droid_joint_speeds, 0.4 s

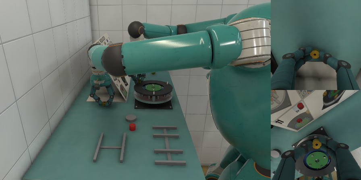R joints 86 31 -58 88 76 -103 165, 476 -30 94, -2 -5 -100, -7 -100 5, 15, tips 0 -16 144, 12 15 146, -12 17 146. L joints 86 41 -72 69 -93 78 67, 572 123 19, 0 -10 -100, 93 36 -4, 15, tips 0 16 144, 12 -16 146, -12 -17 146. Torso joints 462. Base. Camera 41 829 452, 43 -81 -39, -89 -46 0

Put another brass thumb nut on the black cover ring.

[0.02, 0.05, -0.06, 0.10, 0.00, 0.07, -1.02, 0.86, 0.000, -0.050, 0.020, 0.000, 0.036, 0.010, 0.000, 0.049, 0.017, 0.00, 0.00, 0.00, 0.01, 0.00, 0.00, 0.00, 0.99, 0.000, 0.000, 0.000, 0.000, 0.000, 0.000, 0.000, 0.000, 0.000, 0.000, 0.000, 0.000, 0.000]
